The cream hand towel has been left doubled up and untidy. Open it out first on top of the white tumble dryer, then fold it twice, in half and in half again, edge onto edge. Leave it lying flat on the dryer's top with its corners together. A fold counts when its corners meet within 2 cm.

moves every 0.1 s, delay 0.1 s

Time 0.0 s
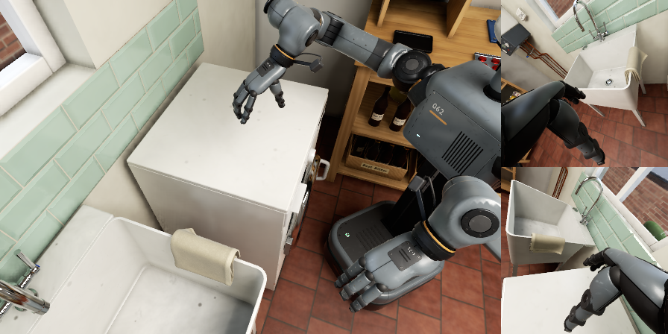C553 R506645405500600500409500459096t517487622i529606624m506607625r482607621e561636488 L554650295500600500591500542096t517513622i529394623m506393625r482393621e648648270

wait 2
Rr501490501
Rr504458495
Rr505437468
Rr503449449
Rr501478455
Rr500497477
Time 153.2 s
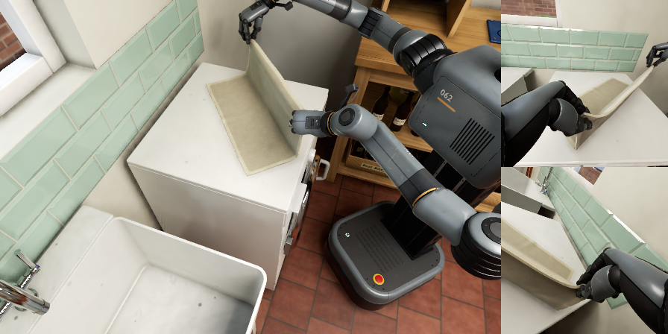C553 R496664524484598494408483465000t516535625i524550625m506547625r486543556e607646514 L536667415504578563600501492000t516463624i524450625m506451625r486457556e600630301

R479510491501500495500 L481510492503500491500
R473514488502500494500e473480495 L475514489504500487500e496492506
R470517487503500494500 L472516488505500486500e494494510
R471518487503500494500 L472517488505499487500e493501512
R473520488503500494500 L474519488504499489500
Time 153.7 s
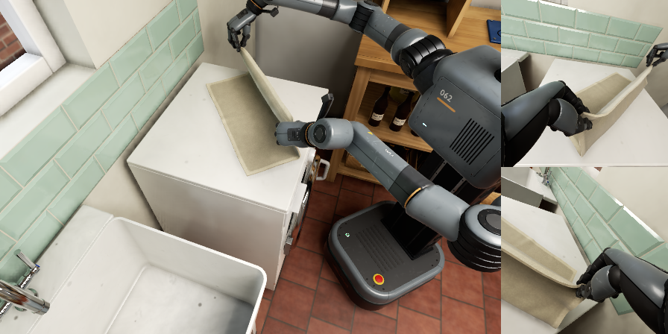C553 R483671518494600497407494465000t516535625i524550625m506547625r486543556e592636511 L525673410520570568598481491000t516463624i524450625m506451625r486457556e597628306

R475522489502500495500 L476521489504500490500
R475523490502500496500 L477523490504500490500
R476525490502500495500 L478523491503500490500
R479522490502499496500 L481521492502500492500
R483518491502499497500 L485518493502500494500
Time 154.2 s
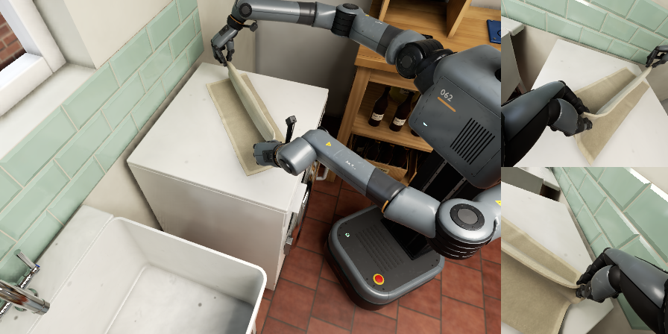C553 R472682514504600500406504465000t516535625i524550625m506547625r486543556e577639503 L513684405532561573593465489000t516463624i524450625m506451625r486457556e594637313

R487516493502500498500 L489516494502499495500
R488516494502500498500 L490515495501499496500
R488517494502500497500 L489515496501500496500
R487518494502500497500 L489516496501500495500
R488517495502500498500 L490515496501500496500
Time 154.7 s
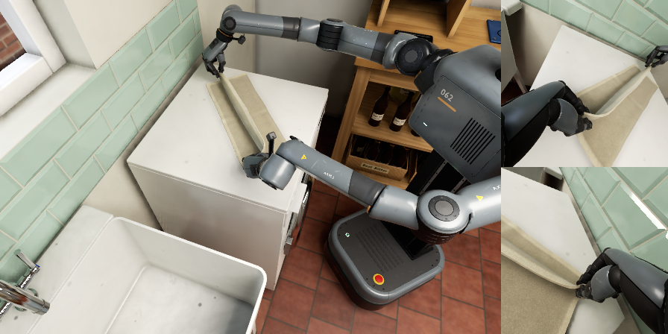C553 R464692511510599503407510465000t516535625i524550625m506547625r486543556e564644491 L506693403537555575589456488000t515463624i524450625m506451625r486457556e592645324

R491512496502500498500 L492512496501500497500
R496506497 L496507498
hold
hold
R501499501500499500500 L501499500
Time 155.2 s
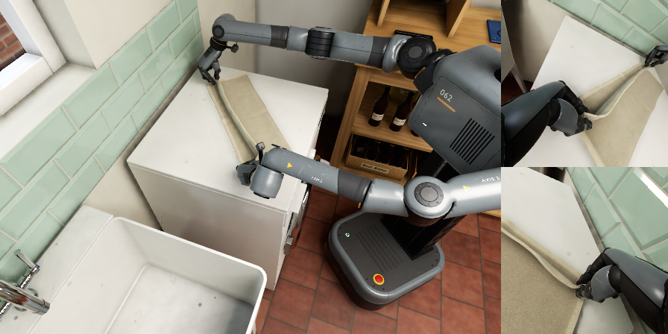C553 R460698509513599505407514466000t516535625i524550625m506547625r486543556e555643480 L503698401540551576587452487000t515463624i524450625m506451625r486457556e591647333

hold
hold
hold
hold
hold
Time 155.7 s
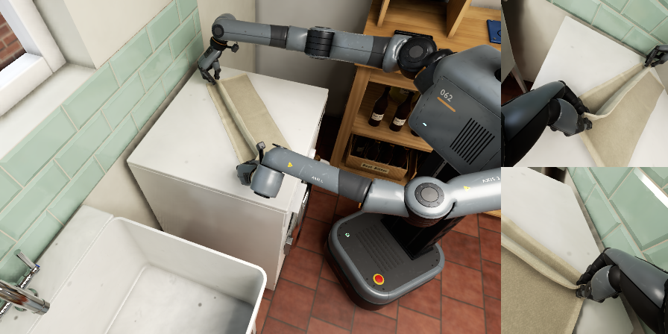C553 R460698509513599505407514465000t516535625i524550625m506547625r486543556e555642479 L503698401540552576587452487000t515463624i524450625m506451625r486457556e591647333

hold
hold
hold
hold
hold
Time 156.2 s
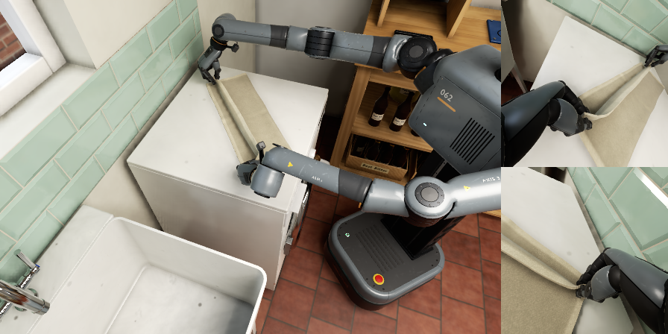C553 R460698509513599505407514465000t516535625i524550625m506547625r486543556e555642479 L503698401540552576587452487000t515463624i524450625m506451625r486457556e591647333

hold
hold
hold
hold
hold
R499501500499500501500 L499501499
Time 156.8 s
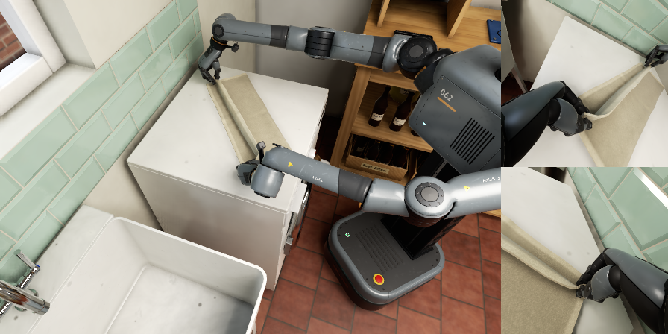C553 R460698510513599505407514465000t516535625i524550625m506547625r486543556e555642479 L503698401540552576587452487000t515463624i524450625m506451625r486457556e591647333

R497502499498500503500e500502501 L498502498
R495503498498500504500e506507506 L496503497
R495504499498501505500e508509510 L495503497
R496503499498500505500 L496502498
R497503500498500504500 L497502498
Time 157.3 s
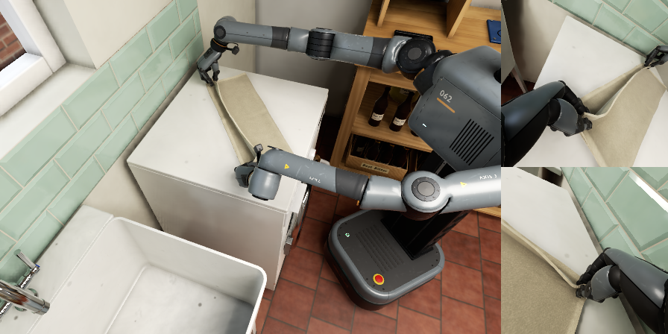C553 R458700509506600502407506465000t516535625i524550625m506547625r486543556e557645481 L501699400540551576587452487000t515463624i524450625m506451625r486457556e590647338

hold
hold
hold
hold
hold
Rt505536484i499487494m500488492 Lt505469486i499515493m500513492
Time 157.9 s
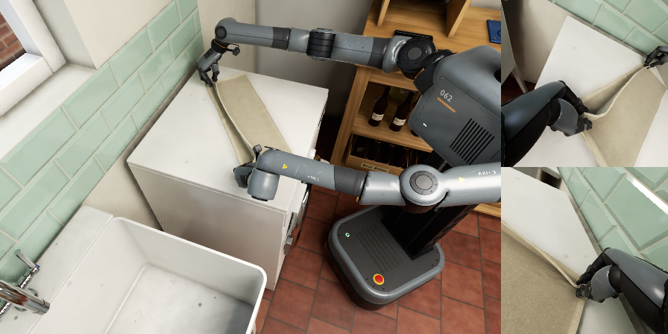C553 R457700509504600501406504465000t516535625i524550625m506547625r486543556e557645481 L501700400540552576587452487000t515463624i524450625m506451625r486457556e590646341

Rt503520492i500500499m500500497r500499503 Lt503484493i500502498m500501496r500501503
Rt501496498i501513500m500514500r500497507 Lt502507499i501487501m500483501r500502508
Rt500482499i502519500m500523500r500499506 Lt501519500i502479501m500478501r500500507
Rt500479500i502517500m500521500r500499506 Lt501521500i502481500m500479501r500500506
Rt500486500i501513499m500514500r500500505 Lt500514500i501486499m500478501r500501504
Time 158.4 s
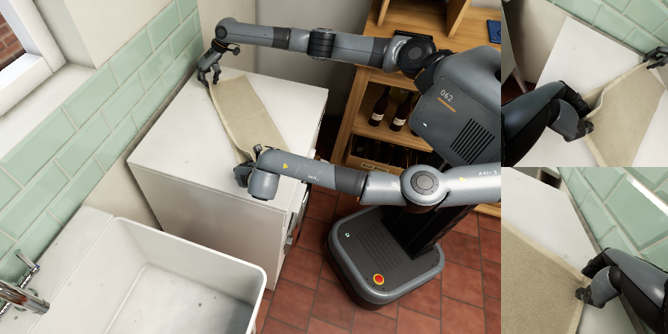C553 R458700509504600501406504465021t517528624i525566625m506565624r487541563e557645481 L501699400540552576587452487018t517473624i525435626m506440623r487459564e590646340

Ri501505499m500505500 Lt500504500i501495499m500479501
Rt499500500 Lm500479502
Rt500501500 Lm500481502
Rt500501500 Lm500481502
R498502499 Lm500482503
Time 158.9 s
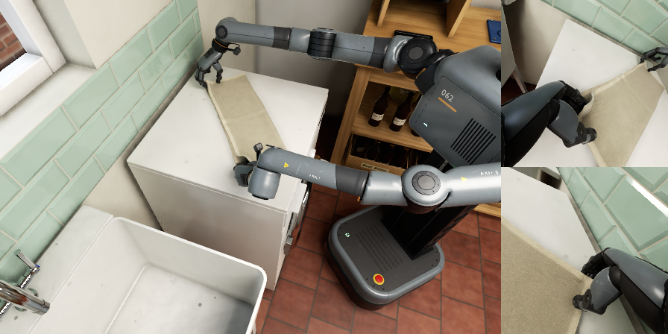C553 R458700509503600501406504465037t517520624i526574624m506574624r487540567e557645481 L501698400539552576587453487036t517481624i526426625m506429622r487460567e590646340

hold
R497500500500500501500 L499506499m500483503
R496496500500500502500 L498501498499500500500m500483503
R495492499499500502500 L498497497499500502500m500484503
R496489499498500503500 L498493496499500503500
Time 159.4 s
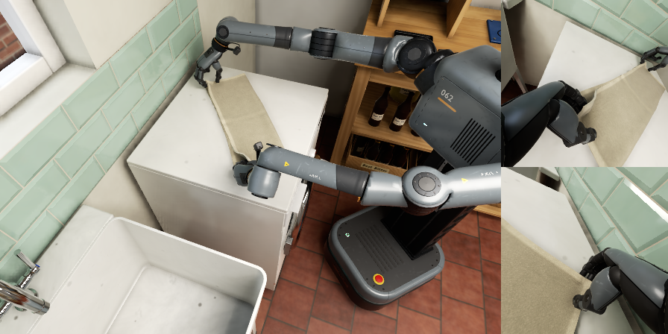C553 R457698509501600500406501465037t517520624i526574624m506574624r487540567e559646484 L500697400538554575589456488042t517481624i526426625m506418625r487460567e590646336

R497486498498500504500 L497489496498500504500m500494501
R499484499498501505500 L497483496498500507500m500500501e501490480
R501482500498504505500 L499478495497500510500m500509500
R504481500498507505500 L503475492496500511500m500512499
R507481499499510505500 L507473490496500513500m500511498
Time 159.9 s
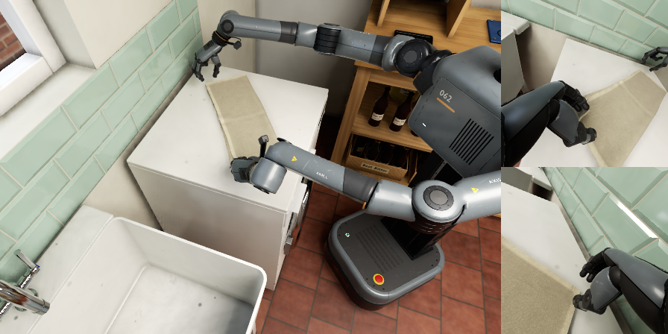C553 R456689508492600497405492470037t517520624i526574624m506574624r487540567e567646493 L499688397529563572594468490041t517481624i526426625m506420626r487460567e591641323

R510486499500514503500 L514475487496500513500
R513490499500516502500 L519478486496500511500
R514492499499517501500 L521479486496500511500
R514492499499518501500 L522479486496500511500
R514493499500518501500 L522480486496501511500e519478471
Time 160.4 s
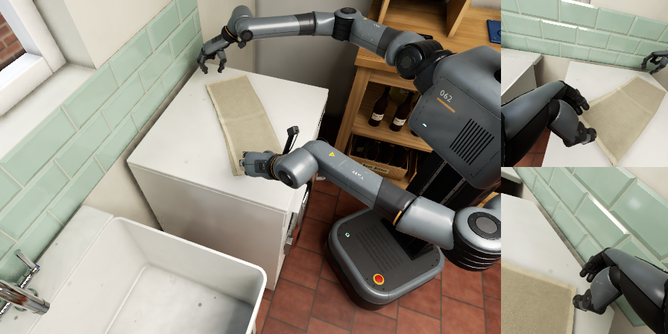C553 R462683507488599500401488499037t517520624i526574624m506574624r487540567e582639505 L507676389512574566599490493038t517481624i526426625m506426625r487460567e600630302

R515493499500518501500 L521480486496501511500e520480474
R514492500500518501500 L521480486496501511500e521489475
R513492500500518500500 L522481485496501510500e523494475
R512493499499518500500 L523483482495500509500e525492476
R510495499499518500500 L525486476493499508500
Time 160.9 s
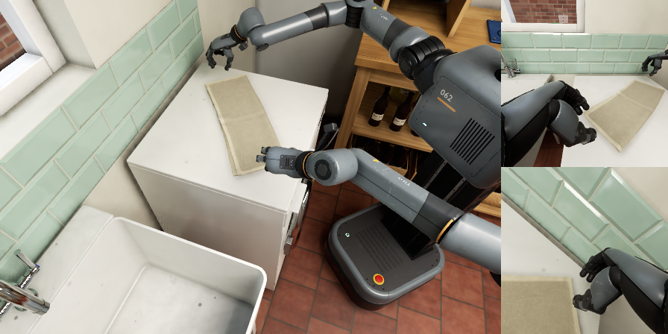C553 R469679506488599504405487529037t517520624i526574624m506574624r487540567e588631509 L518666381498580560599508492038t517481624i526426625m506426625r487460567e609624290

R507497500499518500500 L527489469490499506500
R505497500499517499500 L529491464489499504500
R505498500499517498500e494490496 L531494462488498503500
R504497499499517498500 L531495461487498503500
R505498499499517498500 L531494461487498503500
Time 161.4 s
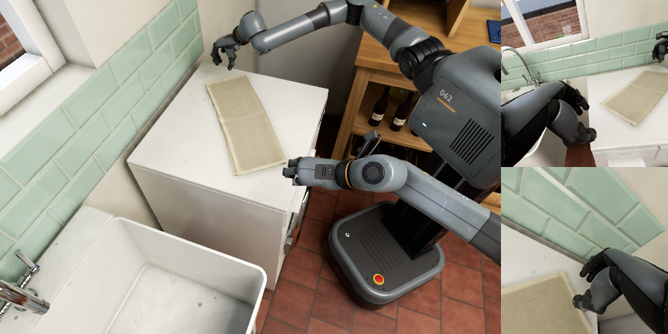C553 R472677506491599506420489559037t517520624i526574624m506574624r487540567e587628508 L533661362487589543598518493038t517481624i526426625m506426625r487460567e627619278

R504498500499517499500 L530494461488498503500e544485488
R504499500499518499500 L530494461487499503500e545484492
R504499500499515498500 L527496466489499502500e541488495
R502499499500509499500 L517498479493499501500
R501499500500504500500 L507499490496499500500
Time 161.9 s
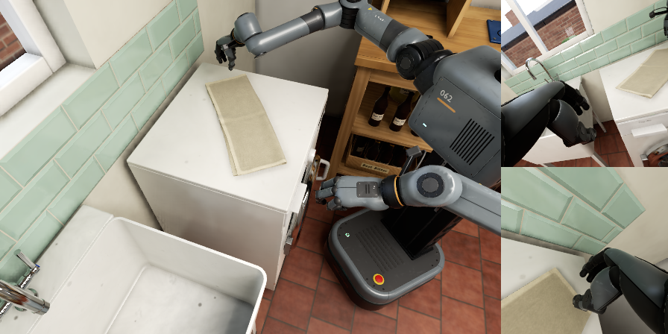C553 R475676506495600506442492581037t517520624i526574624m506574624r487540567e581631505 L549658341480595522597522492038t517481624i526426625m506426625r487460567e653611271

R500500500500503500500 L503499494497500500500
R500500500500503499500 L504499494498500500500
R501500500500502499500 L505499494498500500500
R501500500500502500500 L505499494
R501499500500503500500 L505499494498500501500e507506498
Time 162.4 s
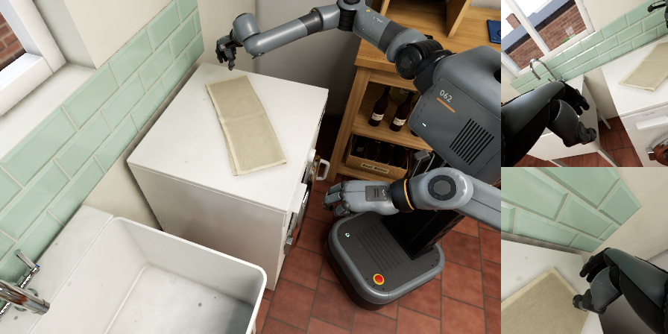C553 R475676507495600506446493584037t517520624i526574624m506574624r487540567e580632505 L551658338480596518597522492038t517481624i526426625m506426625r487460567e657610271

R501499500500503500500 L504499495e506512497
R501500500500502500500 L504500494498499500500e506514496
R501500499500502500500 L504501498497500500500e499525495
R501499499500503500500 L504501502497502501500e494544494
R500499500500503499500 L504500496498501501500e496560495
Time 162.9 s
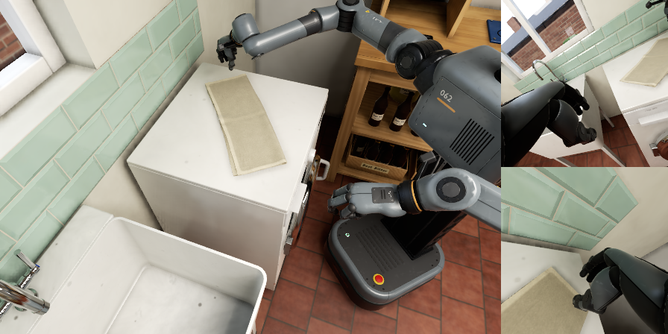C553 R476676506496600506450493586037t517520624i526574624m506574624r487540567e580632504 L553658336479597514597523490038t517481624i526426625m506426625r487460567e659618270

R500500500500503499500 L505497489498499501500e498571500
R501499500500504500500 L507496487498498501500e492584510
R502500500500504500500 L508496487497498502500e485594524
R501499500499504500500 L508497487496498502500e476595542
R501499500499505500500 L508498487496498501500e471585555
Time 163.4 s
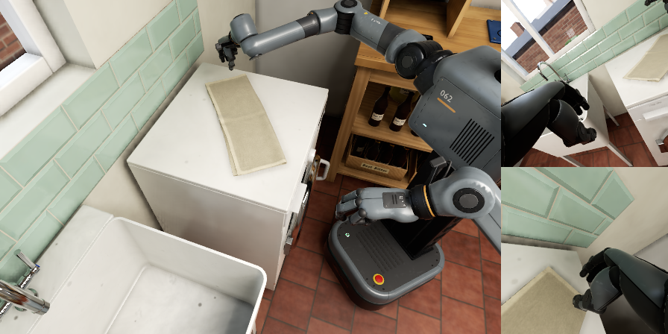C553 R476676506497600506456494589037t517520624i526574624m506574624r487540567e578634503 L557656330476597510596525490038t517481624i526426625m506426625r487460567e655659273

R501500500500505499500 L508499489496498501500e469568563
R501500500500505499500 L509499489496499501500e468553568
R502499500500506499500 L510498488496499501500e467538571
R502499500500504500500 L508498492496499500500e474521553
Le487506524
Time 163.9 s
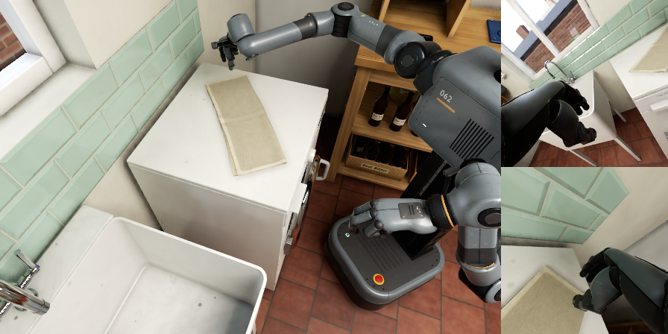C553 R477676506499600505465495594037t517520624i526574624m506574624r487540567e576636502 L562656323474596504596526491038t517481624i526426625m506426625r487460567e640694308

hold
L500499500
hold
R499505501
R497512503
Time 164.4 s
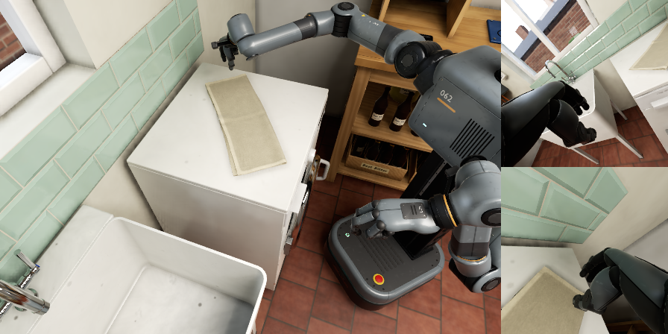C553 R477676507498600505465495594037t517520624i526574624m506574624r487540567e576636502 L562656323474597502596526491038t517481624i526426625m506426625r487460567e637696314

R495521504499500500500
R494530505
R493535505499500500500
R492534506
R494530505
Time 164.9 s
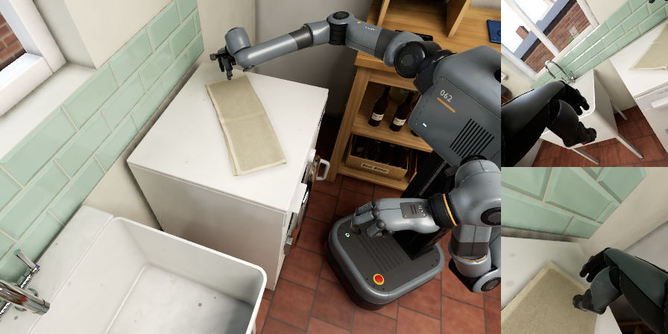C553 R474690509499600503465496594037t517520624i526574624m506574624r487540567e574642500 L562656323474597502596526491038t517481624i526426625m506426625r487460567e637696314

R497523503500500500500
R499518501
R500515500
R501510500500500500500 L500500500
R501505500
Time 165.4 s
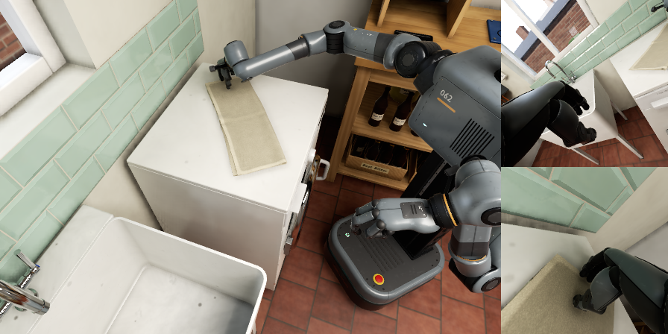C553 R472701510499600503465496594037t517520623i526573624m506573624r487540567e573649497 L562656323474597502596526491038t517481624i526426625m506426625r487460567e637696314

hold
hold
R500506500498500499500i500500501
R500506501497500498500m500500501
Rt500499501
R500506500499500499500
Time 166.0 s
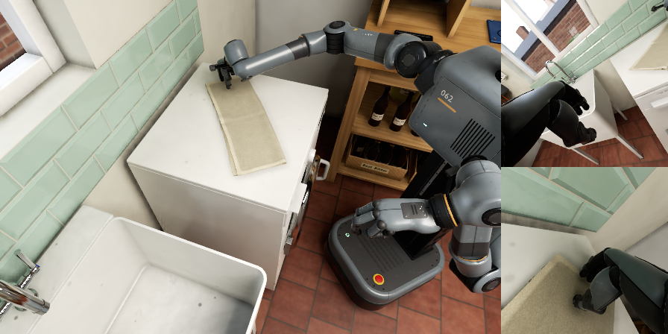C553 R472701510500600501465499594036t517520623i526573625m506573624r487540567e572649497 L563656323474597502596526491038t517481624i526426625m506426625r487460567e637696314

hold
Rt499499500i500501500m500501500
Rt500503500i500496500m500497500
Rt500506500i499494500m500495500
hold
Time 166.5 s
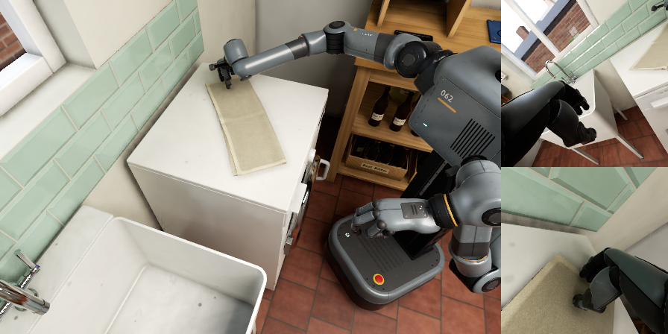C553 R472701511499600501465499594034t517521624i526572625m506572625r487540567e572649497 L563656323474597502596526491038t517481624i526426625m506426625r487460567e637696314

Rt500507499i499493499m500495500
Rt500507499i499493499m500495500
Rm500495500
Ri500496500m500496500
Rt500505500i500496500m500496500
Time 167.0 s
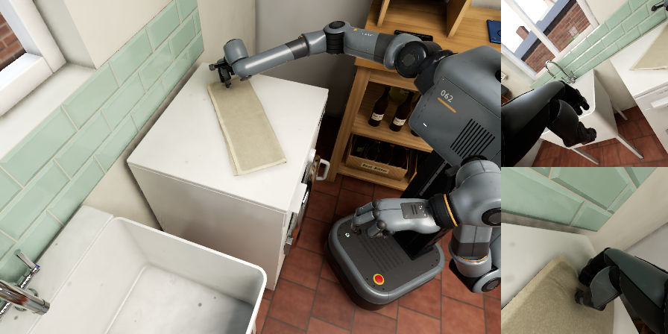C553 R472701510500600500465499594018t516528624i525562624m506563624r487540567e572649497 L563656323474597502596526491038t517481624i526426625m506426625r487460567e637696314

Ri500496500m500496500
Rt500505500i500496500m500496500
Rt501507499i500495500m500496500
Rt501502499i500495500m500496500
Ri499494499m500495500
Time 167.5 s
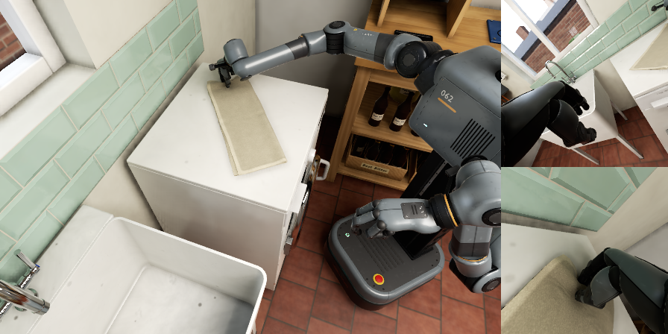C553 R472701510500600500465500594012t516530624i524558625m506559624r487540567e572649497 L563656323474597502596526491038t517481624i526426625m506426625r487460567e637696314

Ri499493499m500495500
Rm500495500
Rt500502500i499494500m500495500
Rt500502500i499494499m500495500
Rm500495500
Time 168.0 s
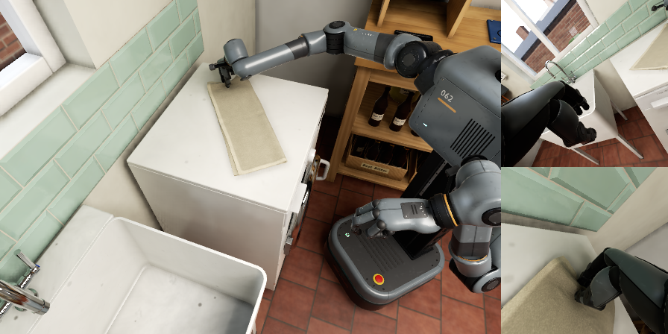C553 R472701511500600500465499594008t517528624i524552625m506552625r487540567e572649497 L563656323474597502596526491038t517481624i526426625m506426625r487460567e637696314

Rt500509498m500497498r500500499
Rt502521494i499490496m500492495r500500497
Rt503531489i499485494m500488493
Rt503533487i499483492m500487492r500500497
Rr500500497
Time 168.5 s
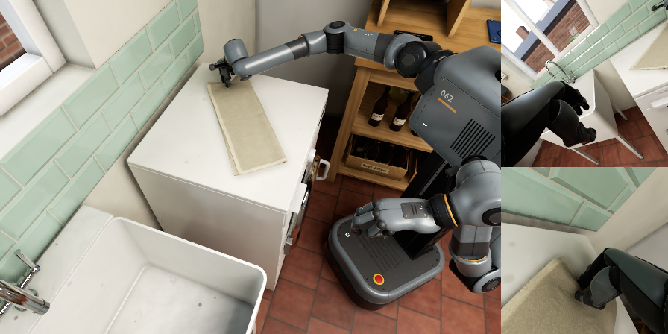C553 R472701510500600500465500594003t517530624i524550625m506550624r487540564e572649497 L563656323474597502596526491038t517481624i526426625m506426625r487460567e637696314

Rt503532487m500486492r500500497
Rr500500497
Rr500500497
Rt503532487i499483492
R500505500r500501497
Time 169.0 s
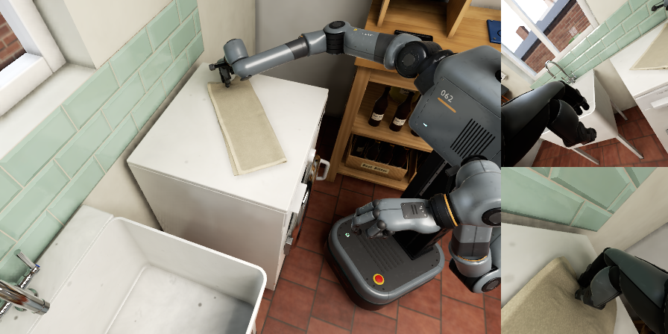C553 R472701510500600500465500594003t517531624i524550625m506550624r487540560e572649497 L563656323474597502596526491038t517481624i526426625m506426625r487460567e637696314

R500501499e500495501
R501495498
R501491498r500501499
R501486497
R502481493502500501500r500501499
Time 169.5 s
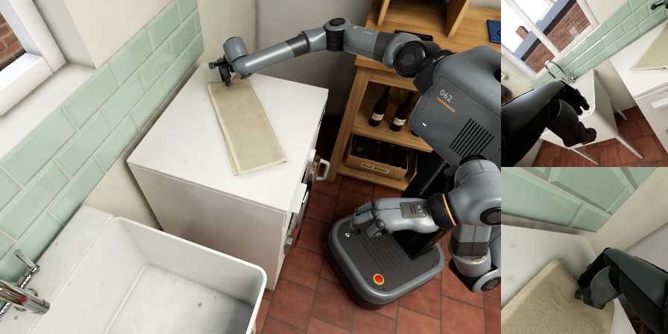C553 R473699510500600500465500594003t517531624i524550625m506550624r487542557e573647498 L562656323474597502596526491038t517481624i526426625m506426625r487460567e637696314

R504478490503500501500
R504479490503500501500
R502483491502500501500
R501490495
hold
